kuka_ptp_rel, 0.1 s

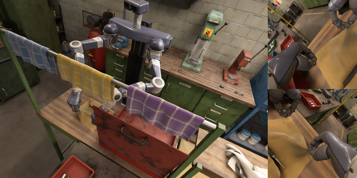R joints 23 82 -96 64 66 -46 32, 669 -83 48, 3 1 -100, 95 31 3, 0, tips 17 45 121, 23 57 125, 6 54 124, -10 43 56, -22 42 51. L joints 23 75 -83 59 62 -49 18, 684 92 48, 4 -1 -100, -93 37 -5, 0, tips 15 -42 124, 23 -53 125, 6 -51 125, -10 -40 66, -21 -39 59. Torso joints 557. Base. Camera 1132 448 873, -71 -24 -66, -44 89 15

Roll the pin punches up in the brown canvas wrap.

R: PTP_REL {A1 0.03, A2 0.09, A3 0.08, A4 0.11, A5 0.03, A6 -0.13, A7 0.02}
L: PTP_REL {A1 0.11, A2 0.10, A3 0.07, A4 0.28, A5 -0.04, A6 -0.21, A7 0.13}
L: SET_thumb({thumb_x 0.6, thumb_y -4.2, thumb_z -2.2})
L: SET_index({index_x -0.4, index_y 2.2, index_z -1.1})
L: SET_middle({middle_x -0.4, middle_y 1.8, middle_z -1.6})
